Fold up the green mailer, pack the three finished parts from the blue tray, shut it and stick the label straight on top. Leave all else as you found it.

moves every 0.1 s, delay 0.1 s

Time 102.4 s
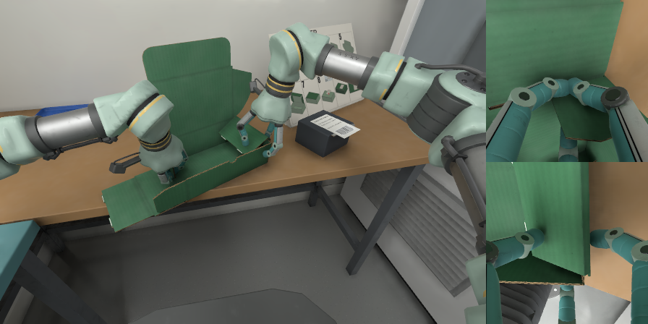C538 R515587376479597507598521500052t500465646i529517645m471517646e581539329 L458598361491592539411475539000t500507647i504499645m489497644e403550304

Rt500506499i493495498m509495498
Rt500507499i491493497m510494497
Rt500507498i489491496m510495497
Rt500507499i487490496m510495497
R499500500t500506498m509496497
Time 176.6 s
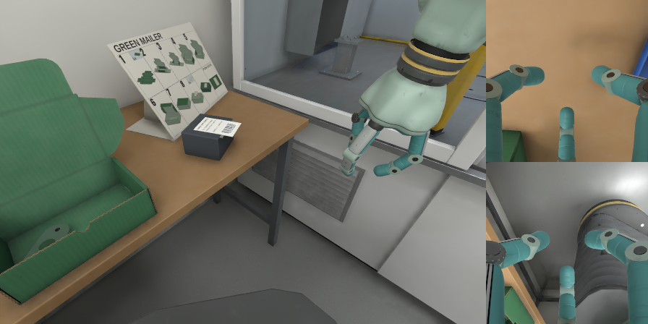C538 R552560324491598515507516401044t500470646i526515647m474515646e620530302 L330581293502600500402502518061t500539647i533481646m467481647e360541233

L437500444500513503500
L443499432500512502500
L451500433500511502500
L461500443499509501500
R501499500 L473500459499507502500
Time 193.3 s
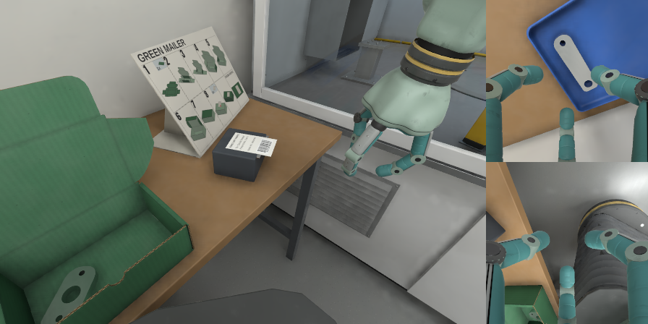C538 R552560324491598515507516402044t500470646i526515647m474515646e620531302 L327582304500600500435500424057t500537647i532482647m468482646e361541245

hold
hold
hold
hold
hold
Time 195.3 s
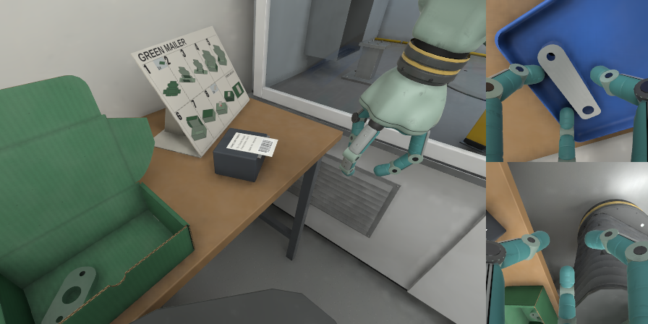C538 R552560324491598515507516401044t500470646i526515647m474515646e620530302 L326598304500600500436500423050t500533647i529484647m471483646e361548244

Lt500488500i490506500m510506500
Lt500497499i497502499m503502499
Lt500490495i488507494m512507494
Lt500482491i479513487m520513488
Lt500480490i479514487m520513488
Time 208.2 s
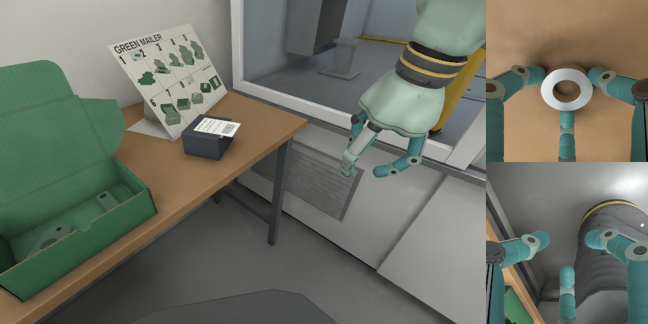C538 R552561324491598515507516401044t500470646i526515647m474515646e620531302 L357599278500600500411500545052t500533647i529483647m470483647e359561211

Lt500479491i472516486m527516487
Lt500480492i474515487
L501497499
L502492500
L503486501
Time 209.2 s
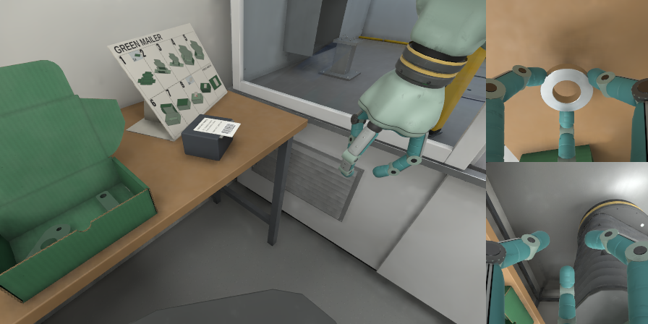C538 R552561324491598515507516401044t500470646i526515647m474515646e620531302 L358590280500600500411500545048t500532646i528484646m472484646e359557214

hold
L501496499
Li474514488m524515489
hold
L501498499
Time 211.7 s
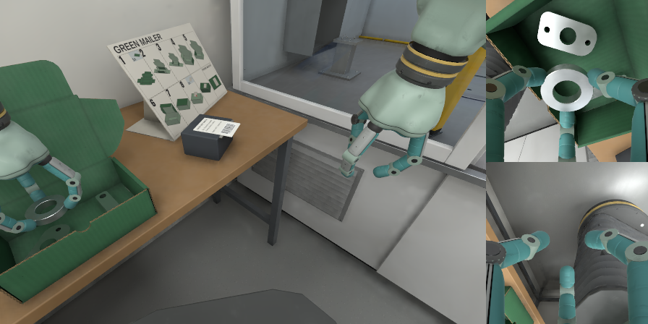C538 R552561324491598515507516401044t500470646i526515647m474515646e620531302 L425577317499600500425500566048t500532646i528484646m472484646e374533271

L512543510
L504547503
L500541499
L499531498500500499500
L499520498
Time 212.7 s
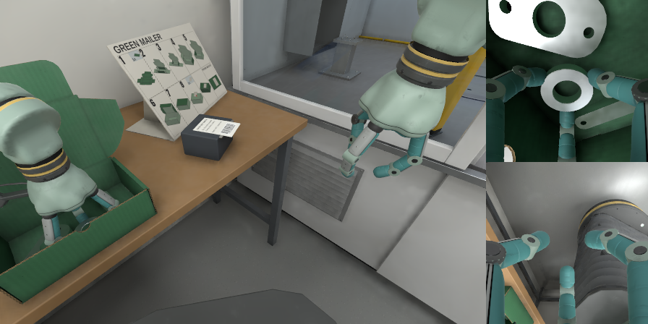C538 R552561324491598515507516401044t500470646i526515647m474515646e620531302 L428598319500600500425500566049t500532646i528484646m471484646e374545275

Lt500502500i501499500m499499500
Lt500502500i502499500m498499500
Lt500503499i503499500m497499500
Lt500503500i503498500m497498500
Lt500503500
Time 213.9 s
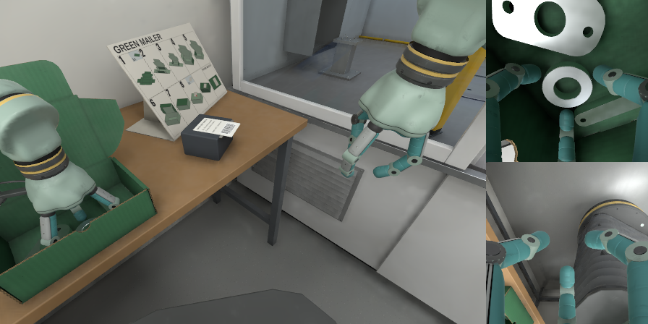C538 R552561324491598515507515401044t500470646i526515647m474515646e620531302 L428595319500600500425500567062t500539646i534480646m466480646e374543274

L501448496
L504443491
L506450487
L507462484
L506476486
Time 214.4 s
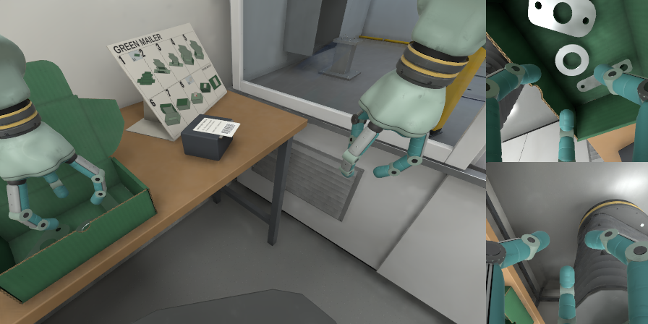C538 R552561324491598515507516401044t500470646i526515647m474515646e620531302 L429575316500600500425500566063t500540647i534480646m466480646e376531273

L504488490
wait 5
L499499499
hold
hold
hold
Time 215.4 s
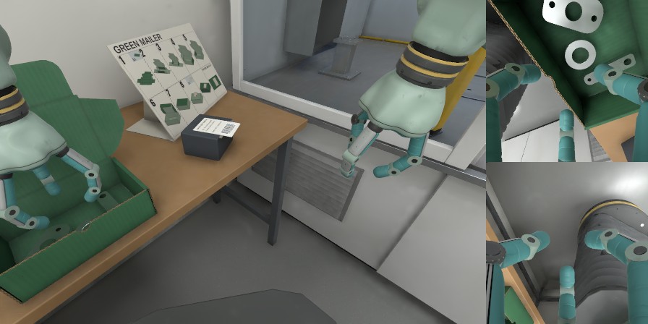C538 R552561324491598515507516401044t500470646i526515647m474515646e620531302 L430572314500600500425500566063t500540647i534480646m466480646e376530272

hold
R500496499 L500496499
R500490499e499493501 L500490499e502489500
R500482499e499485501 L500482499e502481500
R500475499e499477501 L500475499e501474500
R500469498e499471501 L500469499e502471501
R500465499e498469501 L500465499e502468501
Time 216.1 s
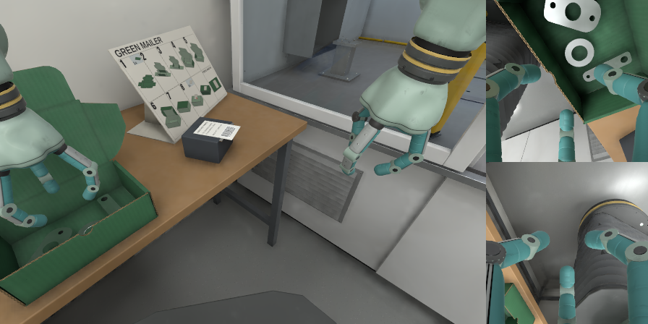C538 R552560324491598515507516401044t500470646i526515647m474515646e620529302 L430571314500600500425500566063t500540647i534480646m466480646e377527271

R500467499e498470501 L500467499e502470501
R500470499e499472501 L500470499e501472501
R500472499e499473501 L500472499e501474502
R500472499e499473501 L500472499e501473502
R500472499e499473501 L500472499e501473502
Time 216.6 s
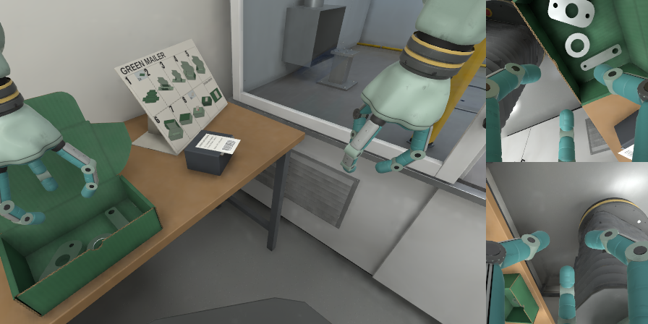C538 R552559324491598515507515401044t500470646i526515647m474515646e620528302 L430570314500600500425500567063t500540647i534480646m466480646e377526271

R500472498e499473501 L500472499e501473502
R500471498e499473501 L500471499e501473502
R500471498e499473501 L500471499e501473502
R500472499e499473501 L500472499e501473501
R500473499e499474501 L500473499e501474501
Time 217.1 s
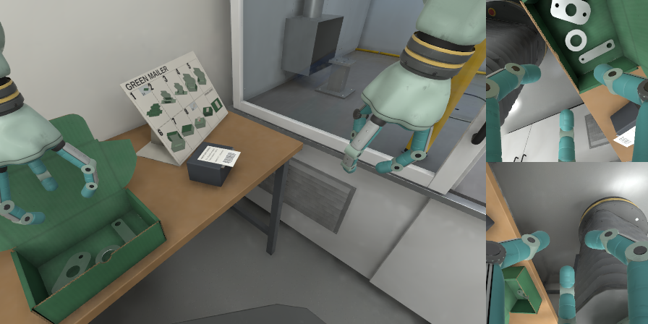C538 R552559324491598515507515401044t500470646i526515647m474515646e620528301 L430570314500600500425500566063t500540647i534480646m466480646e377526271

R500474499e499475501 L500474499e501475501
R500475499e499476501 L500475499e501476502
R500478499e500478502 L500479499e500478502
R500485499e500484502 L500485498e499484502
hold
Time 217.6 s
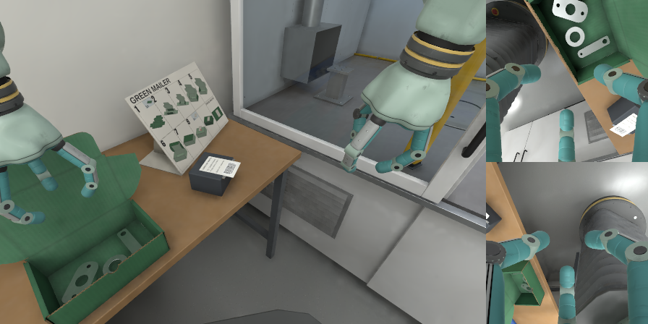C538 R552559324491598515507516401044t500470646i526515647m474515646e620529301 L430570314500600500425500566063t500540647i534480646m466480646e377527271

hold
R500498499 L500498499
hold
hold
hold
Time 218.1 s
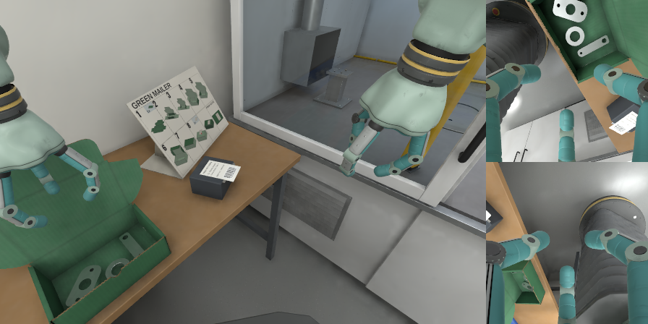C538 R552560324491598515507516401044t500470646i526515647m474515646e620530301 L430571314500600500425500566063t500540647i534480646m466480646e376529271

hold
B500499505
B500496516
B499493529
B499491541
B499489552
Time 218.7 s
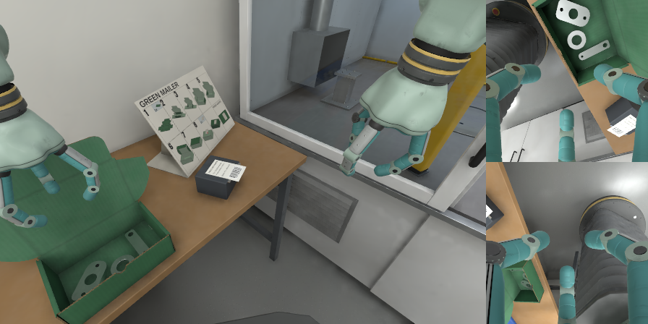C538 R552560324491598515507516401044t500470646i526515647m474515646e620530301 L430571314500600500425500566063t500540647i534480646m466480646e377528271

B499486562
B499484570
B499483575
B499483577
B499483577
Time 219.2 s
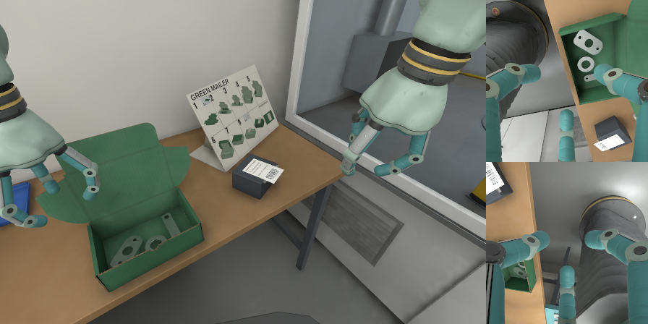C538 R552560324491598515507516401044t500470646i526515647m474515646e619530305 L430571314500600500425500566063t500540647i534480646m466480646e376528268

B499483574
B499484570
B499486563
B499488554
B499490542
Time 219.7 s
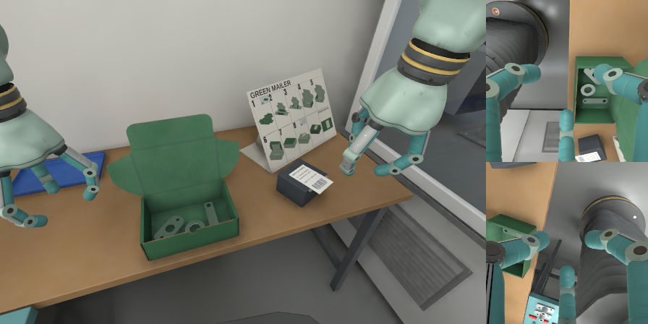C538 R552560324491598515507515401044t500470646i526515647m474515646e620530302 L430571314500600500425500566063t500540647i534480646m466480646e376529271

B499493530
B499497517
hold
hold
hold
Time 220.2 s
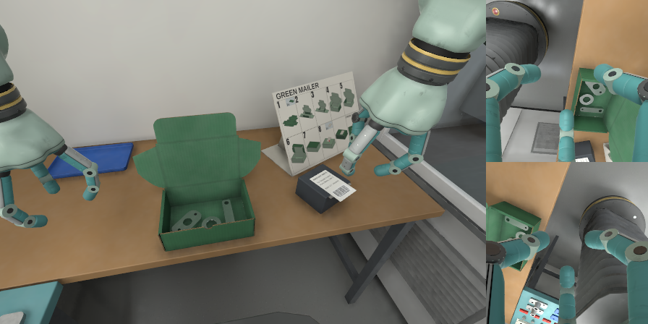C538 R552560324491598515507515401044t500470646i526515647m474515646e620530302 L430571314500600500425500566063t500540647i534480646m466480646e376528271

hold
hold
R497504509500495501500 L499501507502507499500
R493509522501490502500t500497500i502501500m498501500 L497504516504515498500
R485516541501481504500 L493508532507528496500
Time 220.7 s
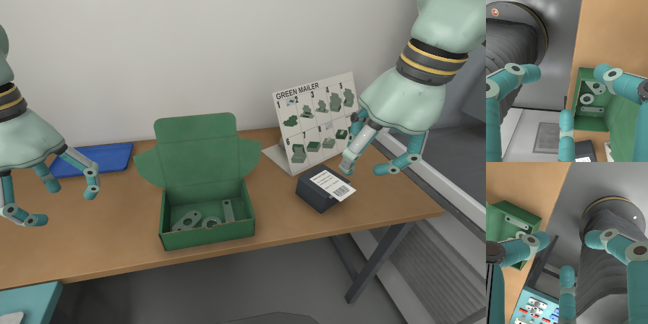C538 R551562327489598515511516402044t500470646i526515647m474515646e619531303 L430572316501600501430500571063t500540647i534480646m466480646e376529272

R479521556502475506500t500498500 L490511545510538495500t500497500i498501501m502502501
R476525566502471507500 L488513553512545494500t500495499i496503499m504503499
R475527570503469508500t500497500i503502500m497501500 L487515555513547494500t500497500i498501500m502501500
R476528571504468508500 L487514555514548493500t500495499i494503499m505503499
R477529571504468508500t500496500i504502500m496502500 L487514555514548493500t500501501i501499501m499500501
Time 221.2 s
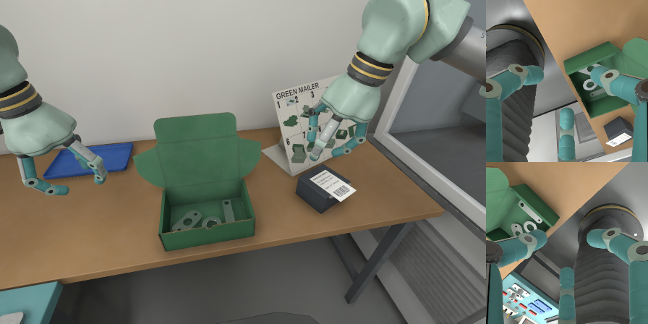C538 R543570350477597510543519412051t500467646i529517647m471516646e614537309 L426577335512599511476492597056t500536646i531482646m469482646e376533274

R477529571504468508500t500497500 L487513555514548493500t500501500
R476528570503469507500 L488512555514547494500
R474524566503474506500 L492512555512541495500m499499500
R472519560503480505500 L497511554510534495500
R472514552503486504500 L501509551508525496500
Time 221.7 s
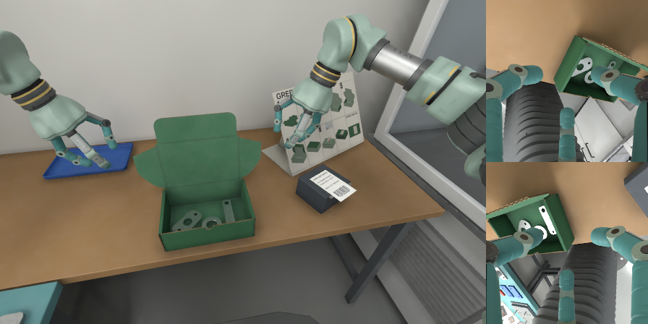C538 R531583381464593499575528440058t500463646i532518647m468518646e592543324 L422583361532594513541474587058t500537647i532481647m468482647e384540285

R475508542 L505506545505515498500
R480504529 L507504534
R487500515 L506501520
hold
R498498499501500500500
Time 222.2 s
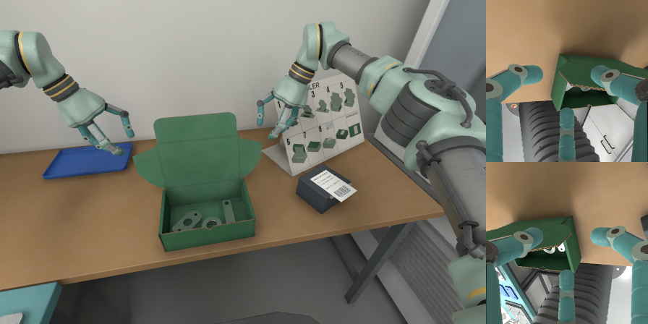C538 R524586393462593498578531446058t500463646i532518647m468518646e573543329 L424585374536593512552470580058t500537647i532481647m468482647e397541296

hold
L501499498
hold
hold
hold
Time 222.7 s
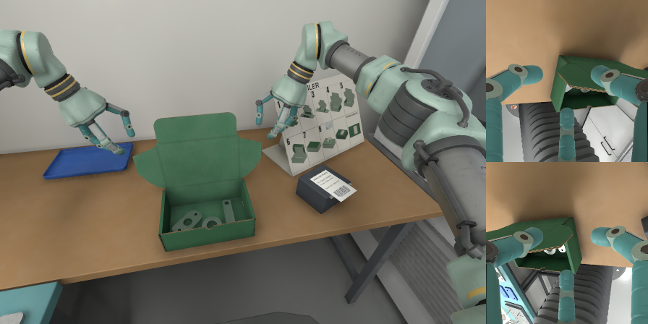C538 R523586394462593498578531446058t500463646i532518647m468518646e573543330 L424585375535593513552469580058t500537647i532481647m468482647e397541297

R499499497 L501499497
hold
hold
R500499497
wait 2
R495504495501500500500 L508504497502500500500
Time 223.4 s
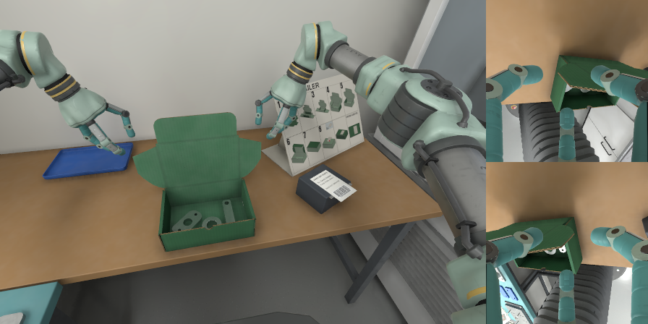C538 R523586394462593498578531446058t500463646i532518647m468518646e573543330 L424585374535593513552469580058t500537647i532481647m468482647e397541296

R488510492503500501500 L515510496503500500500
R477517487504500501500 L527517496504500501500
R469519484505500501500 L535519498505500501500
R464515484 L539515501
R464508488502501501500 L537509504502498500500
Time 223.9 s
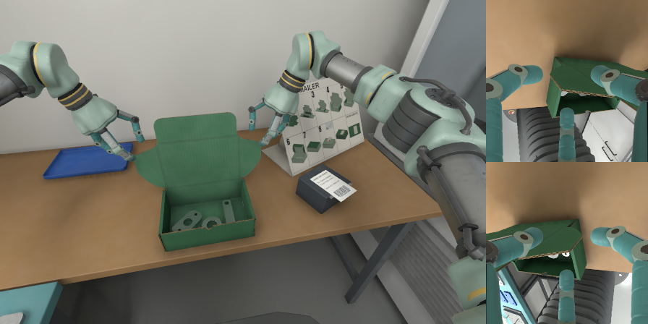C538 R515591390462592502578534447058t500463646i532518647m468518646e576548330 L433591374534592517552466578058t500537647i532481647m468482647e395545296

R470502492497510501500 L529503505497490498500
R479499497492520501500 L520500506493479496500
R488497500488530501500 L511497505489470494500
R495496502486534502500 L504496504488465493500
R498496502487531502500 L501496502489469493500
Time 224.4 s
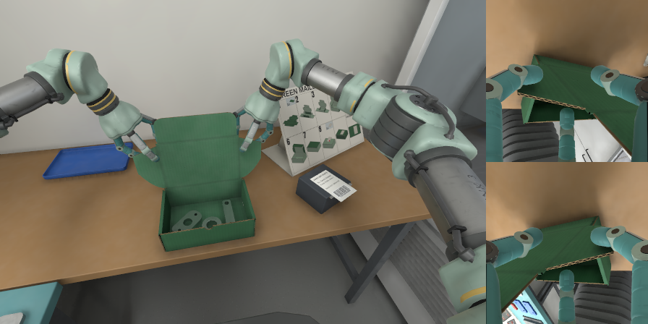C538 R505593389462592504567530432058t500463646i532518647m468518646e571549331 L442593377534592518535469588058t500537647i532481647m468482647e399546299

R500497502489525501500 L500497501491475495500
R501498500492519501500 L500498499493482496500
R502498498494516501500 L499498497494484497500
R503498495493518501500 L499498495494483497500
R504497494491521501500i499501500 L499498493492479496500i499500499
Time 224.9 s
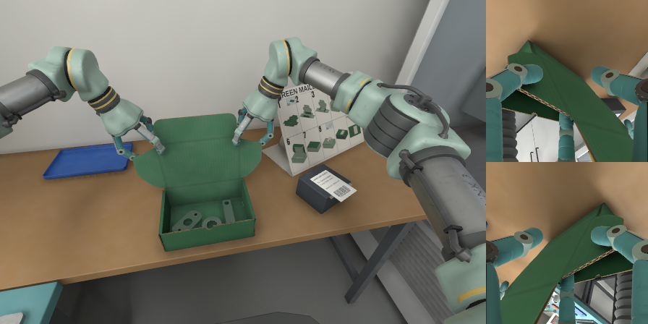C538 R505592390461592504537519409058t500463646i533518647m468519646e570549331 L442592378534592518500481598058t500537647i533482647m468481647e400546299

R504497492490524501500i498501500 L499498491491476495500m500502500
R504498491489526501500 L500498490491474495500
R503498490489526501500 L501498489491473495500i499498500
R502498490489527501500i497502500 L503498490490473494500i499497500m500504500
R500499489489527501500m500497500e501508501 L504498490490473494500i499496500
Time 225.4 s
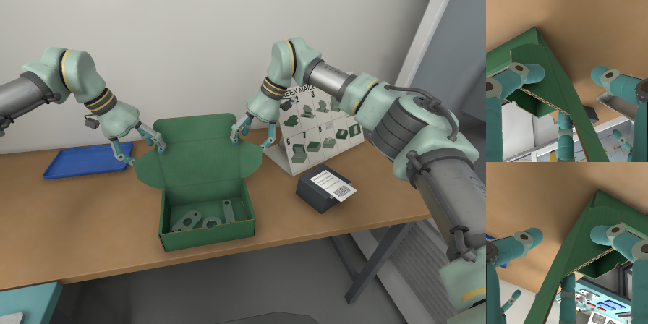C538 R506592387461592504505506400059t500463646i533517647m468520647e573550331 L442592375534592519466493594058t500537647i532484646m468479647e397547298

R498500488489527501500i497503499 L506498491490473494500m499504500
R496500488489526501500m500497500 L509499491490473495500i499496501
R493499488489525501500 L511499492491475495500m498503500
R489498487492518501500i498504500 L516498492493482496500i499496501m497503500
R485498487496509500500m499499500 L518498493497491498500i499495500
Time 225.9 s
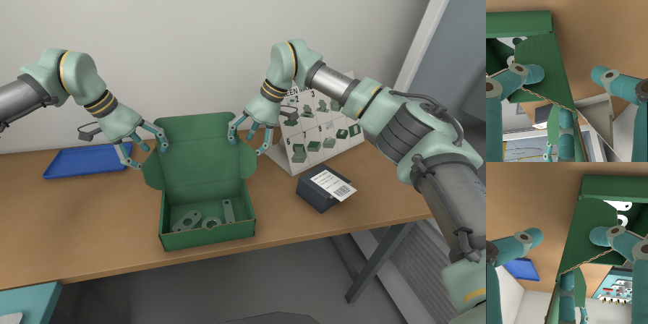C538 R505592383461592504465489407057t500463646i532517646m469518646e576553330 L445592371534592519432511572056t500537647i532483647m470482646e395548296

R484497487502495500500 L520497494502505501500i499495500m496502500
R485496488506485499500i497504500m499501500 L519497495505515503500m497500500
R488496490508482500500 L515497496507518504500m497499500
R491497492507484500500 L512497497506516503500i497496500m500498500
R495498495i496502500m500501500 Li497497500m501498500
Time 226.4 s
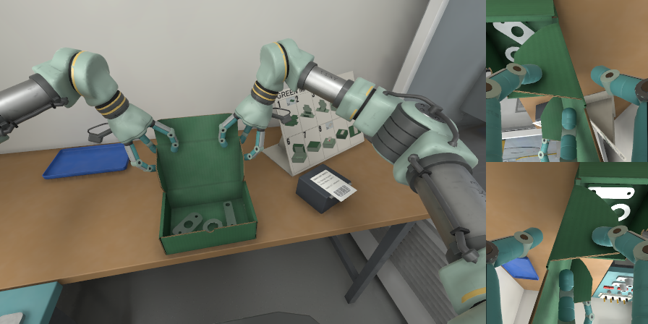C538 R499591379461592504475493403059t500463646i533520647m468518646e574553331 L451591370534592519439506579059t500537647i534480647m466484646e397547298

R498498497502495500500
Ri496501500 Li496498499m501499500
Li496499499
Ri495500499 L501498499500500500500i495499499
Li495500499
Ri495500499
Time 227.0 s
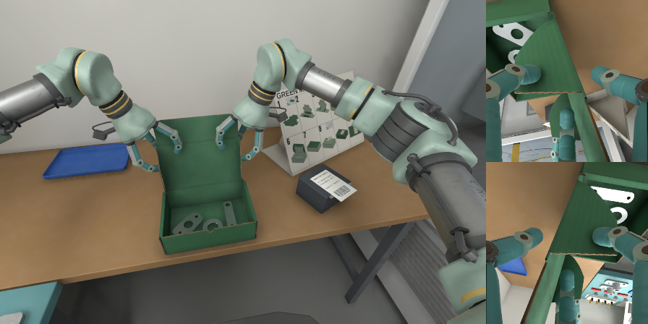C538 R499591378461592504481496402058t500463646i533520647m468518646e574552331 L453591370534592519444504583059t500537647i533480647m467482646e397547298

R500498497i496499499 L502499498i495500499
R501498494 L504499496500501500500i495500499
R502499489502498501500 L506500491503503500500i495501499
R503501482505496503500i496500500 L508501484506505500500
R505504476509494505500 L508503477510506499500i496500500
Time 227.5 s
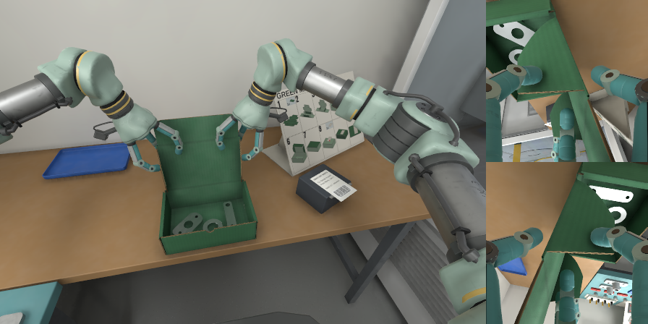C538 R499591377461592504482497402057t500463646i532518646m468518646e577553330 L454591368535592519446503584058t500537647i531481646m467481646e396548297

R506506473512494506500 L508505473513506498500
R506507472513495507500 L507506471515505498500
R506508472514496508500i499502500 L506508471516504498500
R506510472515497509500 L505511472517503498500i498499500
R506512472516497509500i500501500 L505513472518503498500i499499500
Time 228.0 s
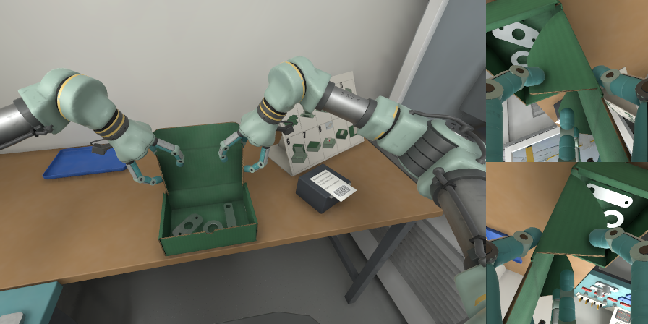C538 R501594367452586517489514402057t500462646i530518647m468518646e591562326 L456594359538586534452486587057t500537647i530482646m467481646e384555288

R506514473517496509500t500501500i500501500 L505515473519504498500
R505516474517496508500i501501500 L505516474519504499500i500500501
R505518475517496507500 L504517476519505500500t500499500i501500500
R504520477518496507500t500502500 L504519477519504501500
R504519480516496505500 L503518481517504501500
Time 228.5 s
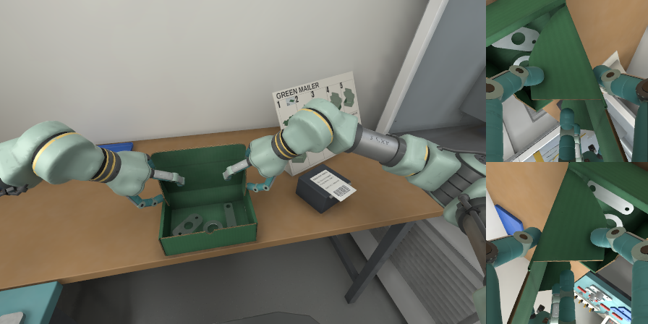C538 R503599358443575533491534406058t500462647i531519647m468518646e602572319 L458599350541575552456466583058t500538647i531481647m467481646e377563279

R504516485513497504500 L503515485514502502500t500498500
R503511490509498502500 L502510490509501501500i500499500
Rt500502500i499500500 L501505494505501501500
hold
Rt500502500
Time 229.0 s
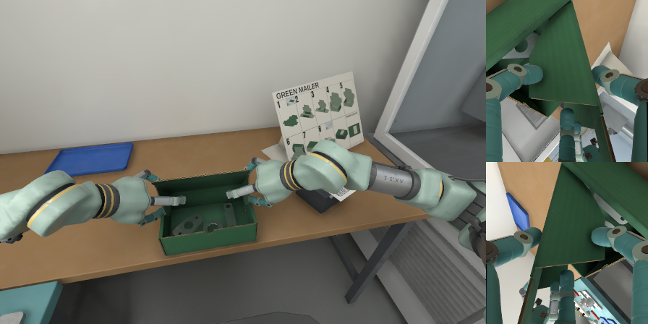C538 R504605353437565543493550414058t500462647i532519647m468518646e608580314 L459605345541565564460450577058t500537647i533481646m467481646e373571273

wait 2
Rt500502500 Li498500501
hold
Rt500502499 L500499500
Li498500500
Rt500502499i498499500
hold
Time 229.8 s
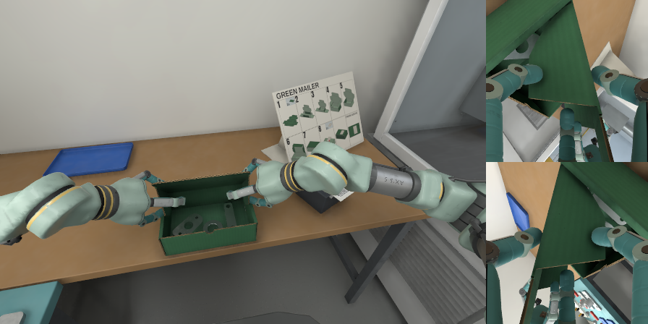C538 R504605353437565543493550414058t500463647i533519647m468518646e608580313 L459605345542565564461450577058t500537647i532481647m467481646e373571273

Li498501499
hold
Lt500500499
R501499498 L501499498
R501500496501501500500i498499499 L501499496501500500500
R501500494 L501500495
R501501493502501501500 L500500494502501500500
R502500494t500503500 L500500494502501501500t500499500
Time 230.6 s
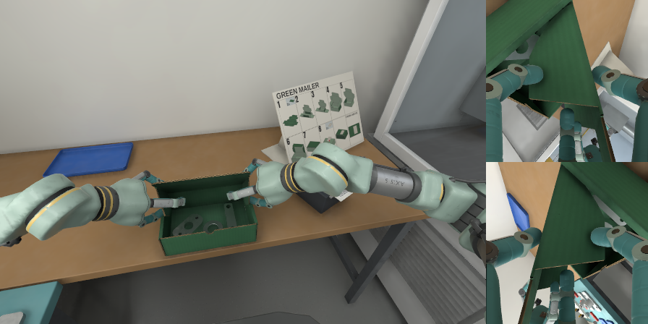C538 R504606352438565544492551414058t500463646i532518646m468518646e608580313 L459605344542565564461449577058t500537646i532482647m467481646e373571272

R503498497 L499499496502503502500
R508496499498500500500 L498498497502504503500t500499501
R514493500496500499500 L497497499502504504500
R522492501492499497500 L498497499501504504500
R530492503488498495500i499500500 Li499501499
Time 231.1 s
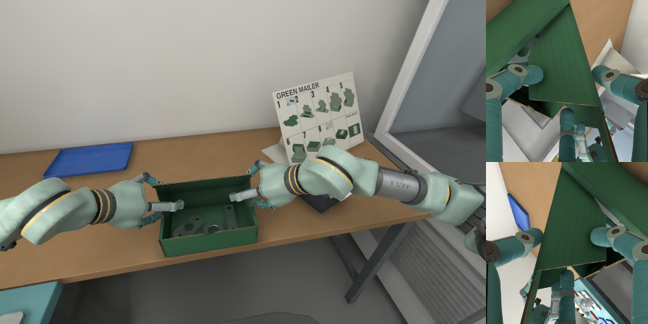C538 R507605351438566543492549413056t500464647i531518646m468518646e612579311 L458605343542564564466446577058t500538647i532481647m467481646e372570271

R538490507481499490500t500501499i501500500 L500498499500501501500
R544487511474500483500t500498500i501500501
R537472508473505478500t500493500i505503500m496502500 Lt500498499i499500500
R522451500478510475500m496502500
R500435493485513474500t500492500i507504500m494504500 Lt500498499
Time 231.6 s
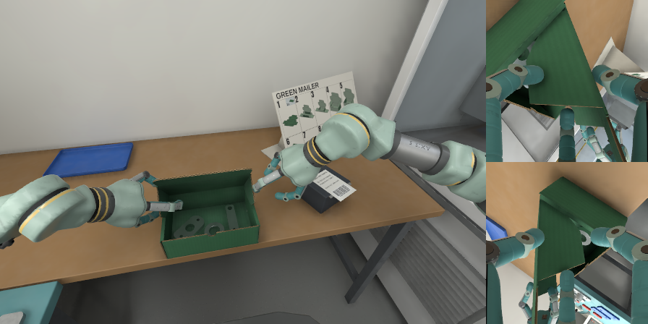C538 R521602354450584523498525403058t500463646i532518646m467519647e613567312 L457605343542565563468445577058t500538647i532482646m467481646e371570271

R482430491491512473500m495503500
R462442492495506475500t500493500i506503500m494503500
R443464494499497479500m496502500
R429485495501489484500t500497500 Lt500498499
R423499497502485487500 Lt500498500i499499501
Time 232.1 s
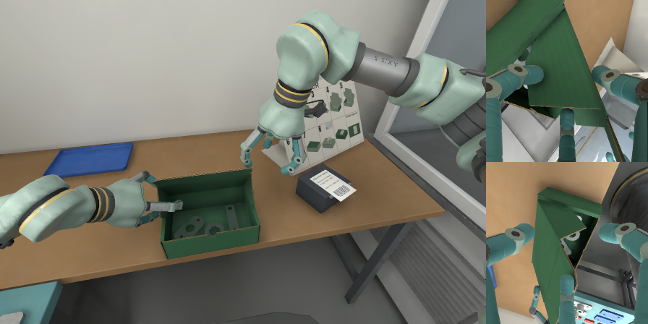C538 R512578352487598514495513401078t500452646i541523646m459523647e582536327 L458605343542565563468445577058t500537647i532482646m467481646e372570271

R425504496502484490500
R432507494501485492500 Lt500498500i500499501
R444508490501488495500
R459509487i492499500
R473509486i486497501
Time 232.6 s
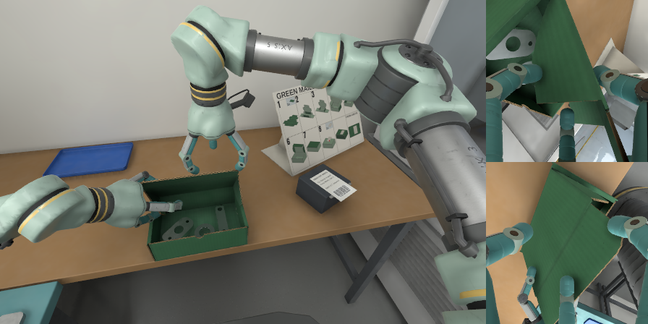C538 R484580350498599513517513402087t500452646i554527646m459524647e553531329 L457605343542565564468445577060t500538647i534481647m467481646e372570270

R483508489i480494501 Lt500496499i497500499
R489507491i472492501 L503497499499500500500i496500499
Ri465491500m498503500 L500495498497498499500
Ri460490499m497505500 L493493496492497498500
Ri456489498 L484491495488497498500i496501499
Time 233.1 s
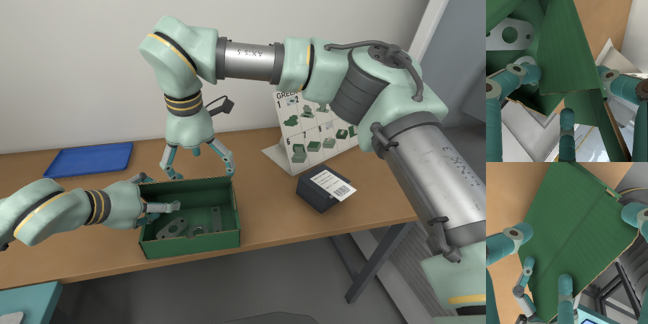C538 R479582347499599513519513403093t500452646i565527645m460520646e548531329 L456606342543564564465447577059t500537646i533480647m467481646e370570268

Ri454488497m498507501 L471491495481498500500
Ri456488495m499507501 L460493497473500502500
Ri477496497m502510501 L457496501467501497500t500506500i505497499m493496500
Ri511504502 L462498507465502483500t500509499i510495499m491494500
R500500499i521507504m502507500 L473501513468501469500t500505499i509495499m493496500
